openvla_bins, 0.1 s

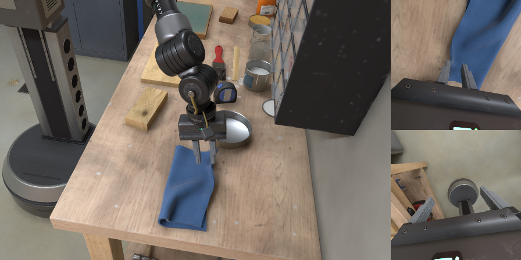R -703 -135 778, -7 71 70, -99 -15 5, 110. L 26 71 856, 9 82 56, -99 2 12, 26. Camera 1582, 7 -71 -70

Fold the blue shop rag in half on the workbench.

128 128 128 128 128 128 255 122 112 123 128 128 128 153
